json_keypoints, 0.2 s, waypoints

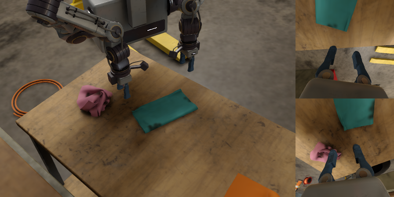R 260 -143 137, 0 0 -100, 100 5 0, 40. L 249 134 137, 0 0 -100, -100 -5 0, 40. Base. Camera 1017 -397 927, -62 29 -73, 46 89 -4
{"right": {"points": [259.9, -143.7, 256.8, 229.5, -145.0, 136.9, 289.7, -141.9, 136.8]}, "left": {"points": [248.8, 134.5, 256.5, 219.0, 132.8, 136.5, 279.2, 135.8, 136.6]}, "base": [0.0, 0.0, 0.000]}

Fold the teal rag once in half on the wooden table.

{"done": true}
